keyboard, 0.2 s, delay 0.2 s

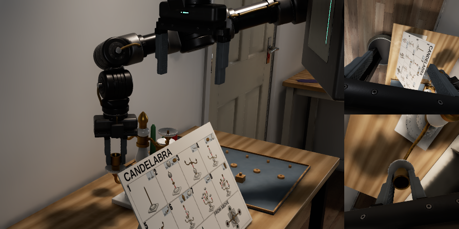R -136 529 1234, 0 100 0, 98 0 21, 28. L 38 200 870, 0 100 0, -83 0 55, 110. Camera 1507, 1 31 95, 100 -3 0

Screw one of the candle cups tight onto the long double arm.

R> d1 e23 x10
